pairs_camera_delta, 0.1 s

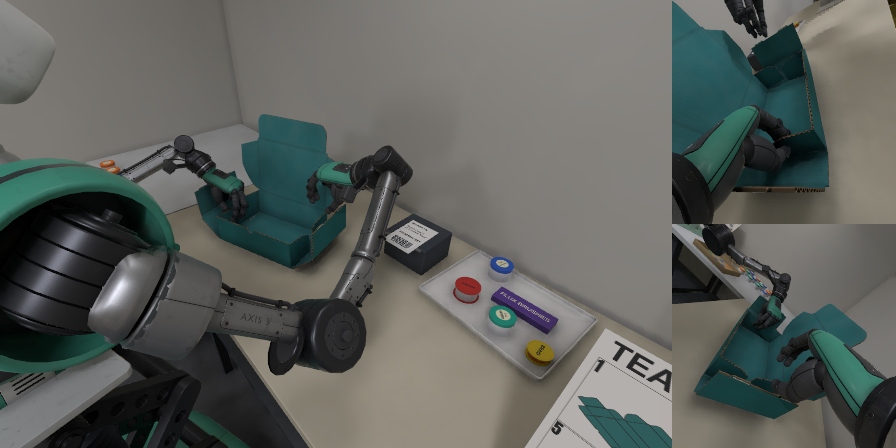R -32 -49 815, -25 59 76, -74 -63 24, 28, tips 15 25 125, 23 69 126, 7 69 126, -10 41 64, -22 39 57. L -287 -21 980, 9 90 42, -97 -1 25, 0, tips 13 -43 121, 24 -51 123, 6 -56 124, -11 -43 56, -22 -42 51. Base. Camera 576, -2 -82 -57

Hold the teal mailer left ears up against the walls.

R: position x=+26 y=+15 z=-10 rotation rx=+4.8 ry=-2.4 rz=+6.9 thumb thumb_x=+0 thumb_y=+0 thumb_z=+0 index index_x=+0 index_y=+0 index_z=+0 middle middle_x=-1 middle_y=+0 middle_z=+0 ring ring_x=+0 ring_y=+0 ring_z=+1 little little_x=+0 little_y=+0 little_z=+2 | L: position x=+1 y=+16 z=+11 rotation rx=-0.5 ry=-0.7 rz=+0.9 thumb thumb_x=+8 thumb_y=-34 thumb_z=-21 index index_x=-6 index_y=+16 index_z=-8 middle middle_x=-2 middle_y=+20 middle_z=-12 ring ring_x=+0 ring_y=+0 ring_z=+0 little little_x=+0 little_y=+0 little_z=+0 | base forward=+0 left=+0 turn_left=+0.0
